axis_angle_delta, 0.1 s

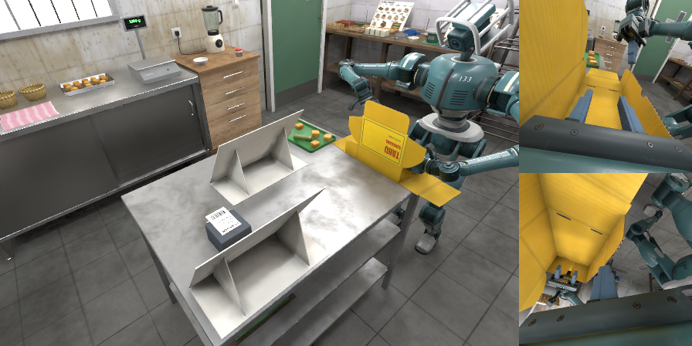R 371 -148 935, -1 63 -78, -84 -43 -33, 0. L 468 32 899, -11 -98 -16, -99 11 -1, 46. Base. Camera 1557 526 1634, -46 -65 -60, -79 61 -6

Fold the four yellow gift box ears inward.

right position: -2.1 -1.6 -1.1; rotation: 0.43 0.54 -0.73 15.6; gripper: 0.0
left position: -0.1 0.1 -1.1; rotation: -0.88 0.47 0.09 1.4; gripper: 4.7
base: 0.0 0.0 0.0
